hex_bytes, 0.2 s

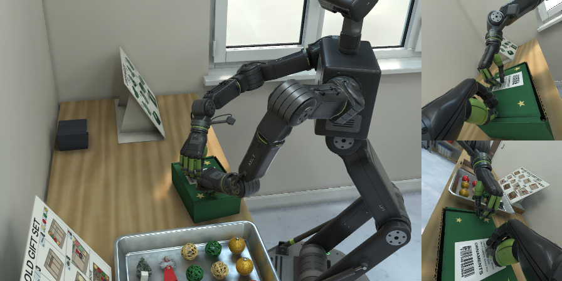R -19 898 1306, 3 99 -13, -30 -12 -95, 3, tips 15 39 123, 21 57 125, 4 58 125, -13 58 122, -27 60 109. L 19 895 1210, -18 91 36, 67 38 -64, 3, tips 15 -38 124, 23 -56 125, 6 -56 125, -10 -40 66, -22 -39 60. Base. Camera 1791, 1 51 86, 100 -2 0

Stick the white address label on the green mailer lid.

7BD7A77F1800800800DC67FC7E480E800800800800800800800800800800800800800800800800800800D0E800800800800800800800800800800800800800800800800800800
